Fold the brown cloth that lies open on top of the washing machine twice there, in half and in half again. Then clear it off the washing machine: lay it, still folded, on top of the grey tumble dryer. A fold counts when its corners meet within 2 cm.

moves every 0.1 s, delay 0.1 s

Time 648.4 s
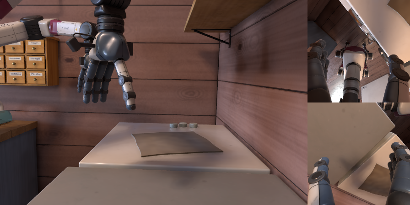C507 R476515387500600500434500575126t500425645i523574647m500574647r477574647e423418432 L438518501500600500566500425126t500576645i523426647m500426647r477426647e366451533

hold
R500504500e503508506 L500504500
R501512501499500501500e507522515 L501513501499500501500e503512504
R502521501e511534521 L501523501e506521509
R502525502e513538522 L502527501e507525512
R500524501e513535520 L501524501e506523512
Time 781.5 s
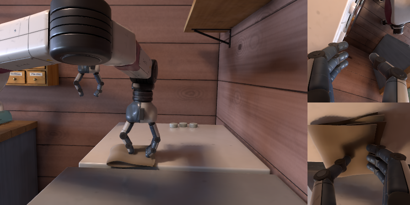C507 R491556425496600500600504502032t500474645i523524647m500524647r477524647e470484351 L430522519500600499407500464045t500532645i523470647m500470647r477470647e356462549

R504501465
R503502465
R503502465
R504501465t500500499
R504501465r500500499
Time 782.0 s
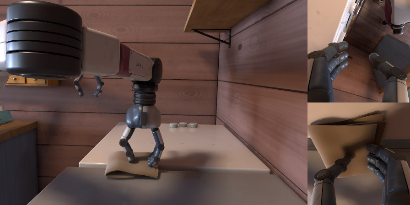C507 R493556408496600500600504502032t500474646i523524647m500524647r477525647e461491336 L430522519500600499407500464045t500532645i523470647m500470647r477470647e356462549

R504502465
R503502465
R503501465
R504501465t500499500
R504501465e482510486
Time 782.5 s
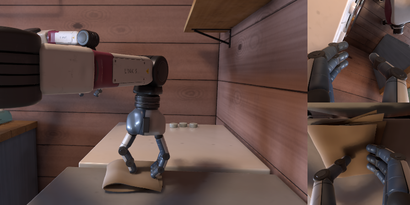C507 R495556390496600501600504502032t500474645i523524647m500524647r477524646e451499326 L430522519500600499407500464045t500532645i523470647m500470647r477470647e356462549

R504501465r500500501
R503501466
R503501470
R503501476
R502501483
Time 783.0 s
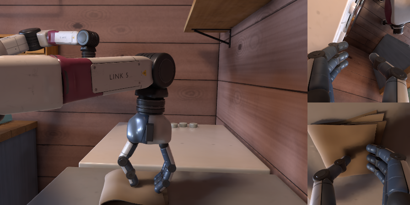C507 R497556374496600500600504502033t500474645i523524647m500524647r477524647e441505319 L430522519500600499407500464045t500532645i523470647m500470647r477470647e356462549

R501501489
hold
hold
hold
R500499499
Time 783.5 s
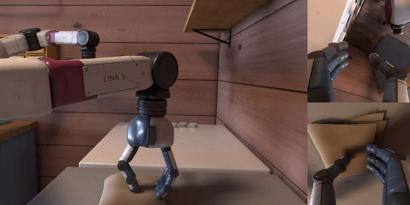C507 R498556368496600500600504502033t500474645i523524647m500524647r477524647e439506318 L430522519500600499407500464045t500532645i523470647m500470647r477470647e356462549

R500495499t500500501
R500488500
R501482501
R503476505500500501500i500499500
R504472509t500500499m500499500
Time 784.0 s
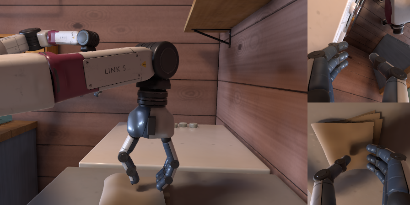C507 R498551368496600500600504502033t500474646i523525647m500525647r477524647e440506318 L430522519500600500407500464045t500532645i523470647m500470647r477470647e356462549

R506471512500500502500
R506473512
R505480510
R503487506500500501500
R502494503
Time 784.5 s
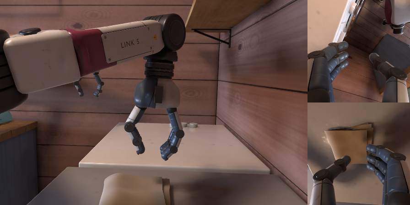C507 R501538373494600500600506502033t500474645i523524647m500524647r477524647e447501322 L430522519500600500407500464045t500532645i523470647m500470647r477470647e356462549

hold
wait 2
Rt500496502i500504501m500505501r500504501
Rt500476504i500524503m500524503r500524503
Rt500450497i500551498m500551498r500547499
Rt500442488i500559489m500559489r500566484
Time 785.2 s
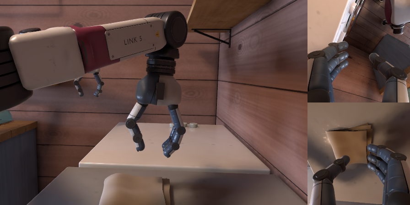C507 R501537374493600500600507502046t500468647i523531649m500531649r477531649e448500323 L430522519500600499407500464045t500532645i523470647m500470647r477470647e356462549

Rt500446478i500549483m500545485r500546485
Rt500464480i500533482m500528485r500532482
Rt500479486i500518488m500519488r500515489
Rt500490492m500512491
Rt500496496i500503497m500505495
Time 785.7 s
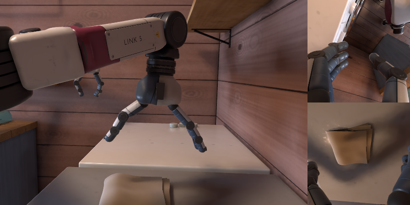C507 R501537374493600500600507502126t500404631i523600631m500597633r477599632e448500323 L430522519500600499407500464045t500532645i523470647m500470647r477470647e356462549

Rt500497496m500501498
R500501500500498500500t500503503i500495503m500495502r500495503
R500502499500495500500
R500505499500490500500i500495503r500495503
R501507498500483500500t500505504i500495503m500499499r500495503
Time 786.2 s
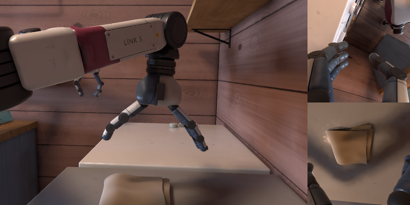C507 R501537374493600500600507505126t500401628i523598631m500596634r477598632e448500323 L430522519500600499407500464045t500532645i523470647m500470647r477470647e356462549

R501509498500477499500t500505504i500495502m500496501r500495502
R501511498501475499500t500503502i500499500m500499500r500499500
R500512498501474499500t500502502i500498501m500498501r500499501
R501511498501474499500t500503502i500498501m500498501r500498501
R501511497500474500500t500501501i500499500m500499500r500499500
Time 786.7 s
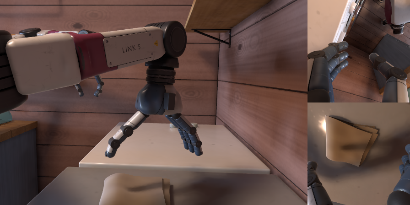C507 R502542373495600498590506544126t500405632i523593634m500593634r477593634e447501322 L430522519500600499407500464045t500532645i523470647m500470647r477470647e356462549

R501511497500474500500t500502501i500498501m500498501r500498501
R501511498501474499500t500499500i500501500m500501500r500501500
R501511498501474499500i500501500
R501511498501474499500
R501512498501474499500t500501500
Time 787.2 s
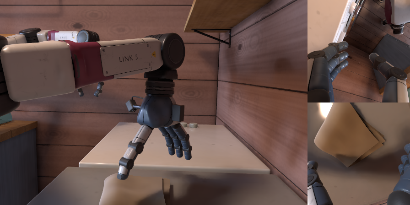C507 R502548372497600497559504580126t500406633i523592635m500592635r477592635e445502321 L430522519500600499407500464045t500532645i523470647m500470647r477470647e356462549

R501512497501474499500t500501500
R500511497500473499500
R500510498500474499500
R501510498501476500500
R501509498501480500500
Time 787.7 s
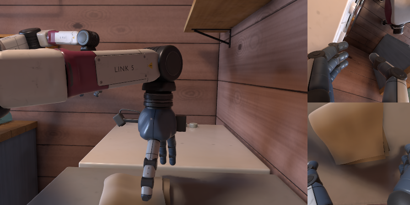C507 R502554370499600497515503599126t500407633i523592635m500592635r477592635e443503320 L430522519500600499407500464045t500532645i523470647m500470647r477470647e356462549

R500506499500486500500
R500503500500492499500
hold
hold
hold
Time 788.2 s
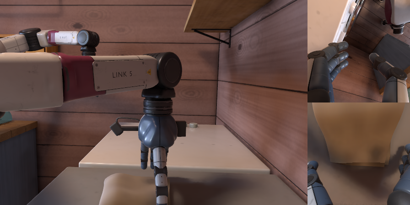C507 R503557370500600498492502600126t500407633i523592635m500592635r477592635e442503319 L430522519500600499407500464045t500532645i523470647m500470647r477470647e356462549

R500502500
R500504500
R500507500
R500510500501500500500
R500512500
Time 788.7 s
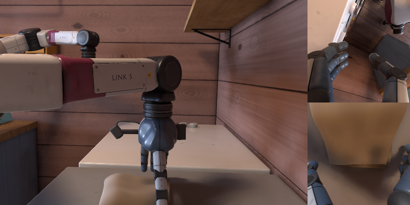C507 R503559370501600498493502600126t500407633i523592635m500592635r477592635e442503319 L430522519500600499407500464045t500532645i523470647m500470647r477470647e356462549

R499512500
R499509501
R499505500
R500502500
hold
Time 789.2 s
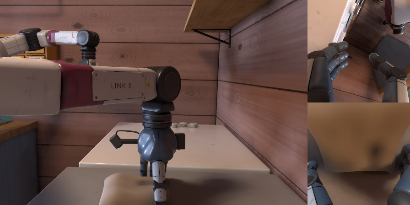C507 R503563370500600499493501600126t500407633i523592635m500592635r477592635e442504319 L430522519500600499407500464045t500532645i523470647m500470647r477470647e356462549

hold
R500499500t500502502i500496503m500496503r500497502
Rt500510508i500489508m500489508r500489508
R500498500t500510508i500488508m500488508r500490507
R500498499t500507505i500494504m500494504r500493504
R500499499
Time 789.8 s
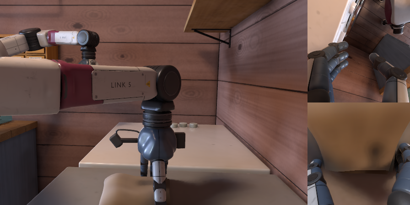C507 R503562370501600499493501600126t500414639i523584641m500584641r477584641e442504319 L430522519500600499407500464045t500532645i523470647m500470647r477470647e356462549

Rt500505503i500497502m500497502r500496502
R500500500t500509505i500494503m500494503r500494503
Rt500513506i500492504m500492504r500492504
Rt500513506i500492504m500492504r500492504
Rt500509504
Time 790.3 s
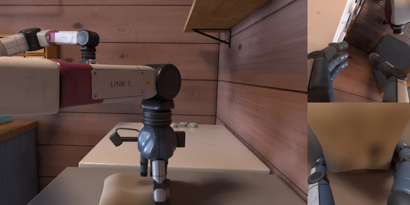C507 R503562370501600499493501600126t500423644i523579644m500579644r477578644e442504319 L429522519500600499407500464045t500532645i523470647m500470647r477470647e356462549

Rt500505502i500496502r500497502
Rt500502501m500497501
Rt500501500
Rt500499499i500499500m500500499r500501500
Rt500489494i500508495m500509495r500509495
R500504499t500480487i500514492m500518490r500517490
R500504500t500479485i500515491m500519488
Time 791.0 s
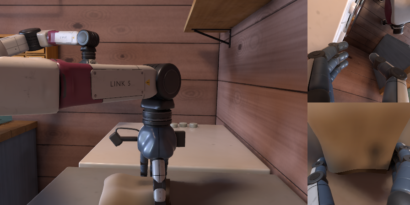C507 R503562370501600499493501600126t500420642i523581643m500581642r477581643e441504319 L430522519500600499407500464045t500532645i523470647m500470647r477470647e356462549

R500503500t500484487i500516489r500516489
Rt500491492i500509493r500508493
Rt500496497r500504496
Rt500498499i500501499
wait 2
R500497500
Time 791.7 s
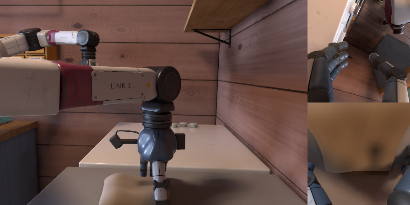C507 R503563370500600499493501600126t500401628i523597632m500597632r477596632e442504319 L430522519500600500407500464045t500532645i523470647m500470647r477470647e356462549

R500493500
R500486500
R500481500
R501477501
R503475503
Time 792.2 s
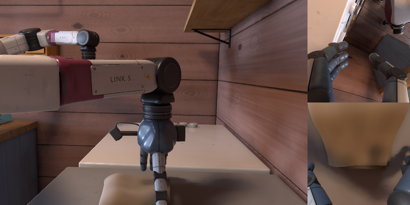C507 R503559370501600499493501600126t500401628i523597632m500597632r477596633e441504319 L430522519500600499407500464045t500532645i523470647m500470647r477470647e356462549

R506473507500500501500
R510473511
R512475514
R511478513
R508484510
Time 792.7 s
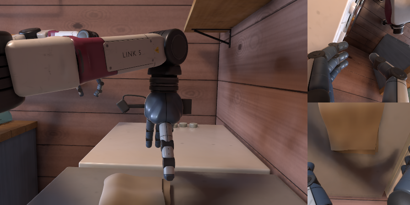C507 R506544374500600499493501600126t500401628i523597632m500597632r477596633e447500323 L430522519500600500407500464045t500532645i523470647m500470647r477470647e356462549

R506489506
R503495503
hold
hold
R500500500
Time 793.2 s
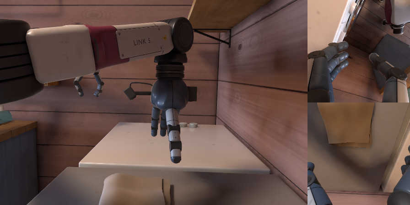C507 R509539377500600499493501600126t500401628i523597632m500597632r477596633e451497326 L430522519500600500407500464045t500532645i523470647m500470647r477470647e356462549

hold
R498499500 Lt500508500i500492500m500492500r500492500
R494496501 Lt500512500i500487500m500487500r500487500
R487491504 Li500489500
R479486507
R472482508
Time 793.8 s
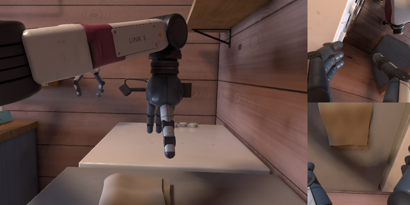C507 R505536378500600499493501600126t500401628i523597632m500597632r477596633e450498325 L430522519500600499407500464066t500542645i523459647m500458647r477458647e356462549

R468479509
R466479509
R466478510
R467478510
R469480509e498493498 Le500500500
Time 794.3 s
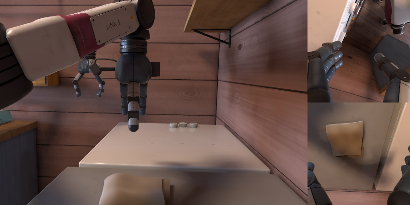C507 R488525383501600499493501600126t500401628i523597632m500597632r477596633e447499323 L430522519500600499407500464069t500544645i523457647m500457647r477457647e356462549

R475484507e497489497 Lt500501500e500500500
R482489505e498491499
R490494504e498494500
hold
hold
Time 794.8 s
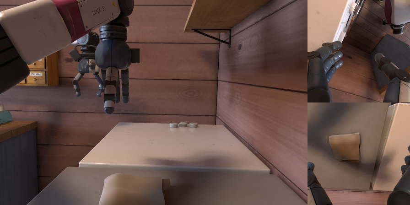C507 R478519385500600499493501600126t500401628i523597632m500597632r477596633e446496322 L430522519500600499407500464069t500544645i523457647m500457647r477457647e356462548

hold
hold
hold
hold
hold
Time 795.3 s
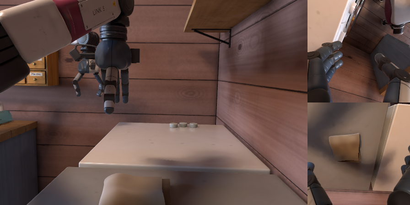C507 R478519386500600499493501600126t500401628i523597632m500597632r477596633e446496322 L430522519500600499407500464069t500544645i523457647m500457647r477457647e356462548

hold
hold
hold
hold
hold
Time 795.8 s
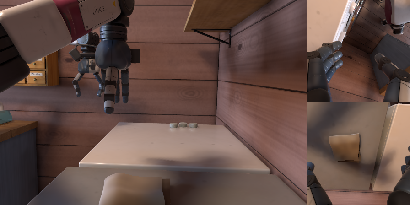C507 R478519386500600499493501600126t500401628i523597632m500597632r477596633e446496322 L430522519500600499407500464069t500544645i523457647m500457647r477457647e356462548

done
